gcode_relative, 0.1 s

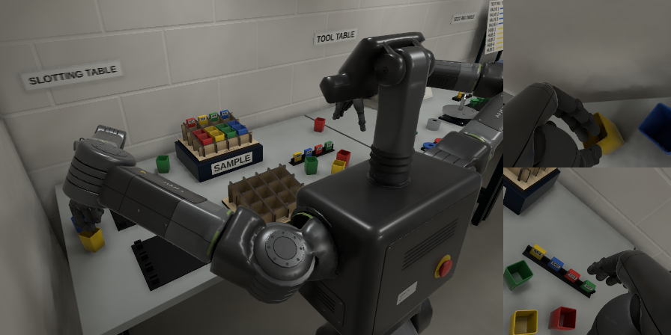R 425 -364 204, 0 0 -100, 100 0 0, 96, tips 15 -12 123, 21 106 124, 4 106 125, -13 107 122, -28 104 102. L 541 445 74, 0 0 -100, 55 -84 -1, 9, tips 15 -35 124, 23 -59 125, 6 -60 125, -9 -40 66, -22 -39 59. Base. Camera -223 430 634, 72 -45 -53, -54 -84 -1

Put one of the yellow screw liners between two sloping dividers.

T2 G91 G1 X0.0 Y0.2 Z-5.7 A0.0 B0.0 C0.0 S9.9
